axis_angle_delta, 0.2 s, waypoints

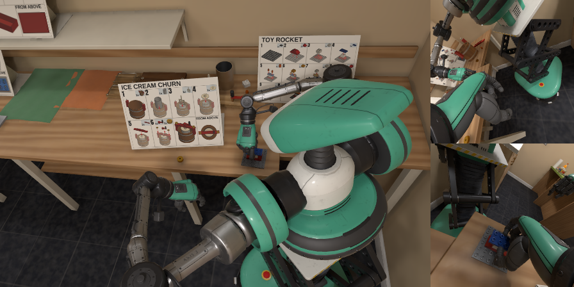R 388 -15 40, -10 -10 -99, -71 70 0, 16, tips 17 25 107, 18 67 107, 7 45 63, -10 43 56, -22 42 51. L 275 316 121, 0 0 -100, 26 97 0, 29, tips 15 -16 124, 15 -77 125, 6 -43 74, -10 -40 66, -22 -39 59. Base. Camera -219 371 1076, 57 -21 -79, -49 -86 -12

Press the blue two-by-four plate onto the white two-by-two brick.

right position: 0.0 0.0 0.1; gripper: 0.1; thumb: 0.0 0.7 -0.3; index: 0.1 -0.9 -0.4; middle: 0.0 0.0 0.0; ring: 0.0 0.0 0.0; little: 0.0 0.0 0.0
left position: 0.0 0.0 0.0; gripper: 3.0; thumb: 0.0 0.0 0.0; index: 0.0 0.0 0.0; middle: 0.0 -0.1 -0.1; ring: 0.0 0.0 0.0; little: 0.0 0.0 -0.1
base: 0.0 0.0 0.0
